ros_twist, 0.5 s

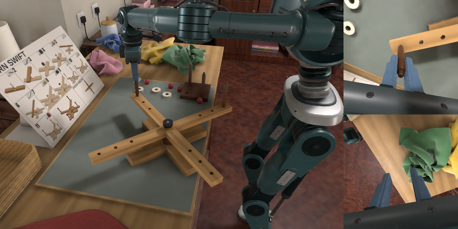R 422 -320 249, 0 0 -100, 97 -24 0, 34. L 584 98 167, 0 0 -100, -28 96 0, 13. Base. Camera 272 927 645, 17 -79 -59, -98 -21 0

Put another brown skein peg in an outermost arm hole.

right_twist: {linear: {x: 0.000, y: 0.000, z: 0.000}, angular: {x: 0.00, y: 0.00, z: 0.00}}
right_gripper: {position: 0.034}
left_twist: {linear: {x: 0.003, y: -0.002, z: -0.008}, angular: {x: 0.00, y: 0.00, z: 0.00}}
left_gripper: {position: 0.000}
cmd_vel: {linear: {x: 0.000, y: 0.000}, angular: {z: 0.000}}
